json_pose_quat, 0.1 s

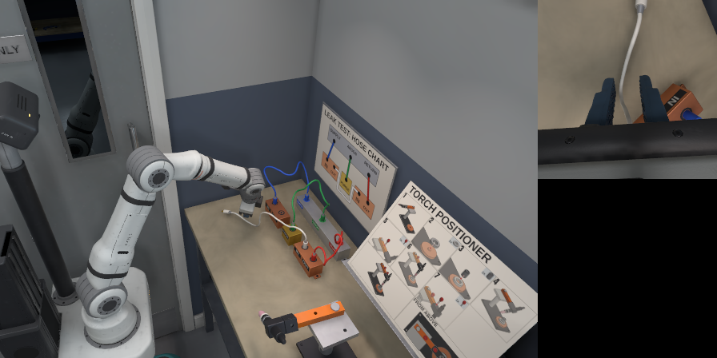R 556 265 933, 3 38 -92, 45 82 36, 26. Camera 260 -825 1975, 25 74 -62, 95 -30 4
{"arm": {"position": [0.556, 0.265, 0.933], "rotation": [0.029, -0.228, -0.954, -0.194], "gripper": 0.026}}

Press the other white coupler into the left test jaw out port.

{"arm": {"position": [0.543, 0.291, 0.928], "rotation": [0.088, -0.291, -0.937, -0.171]}}
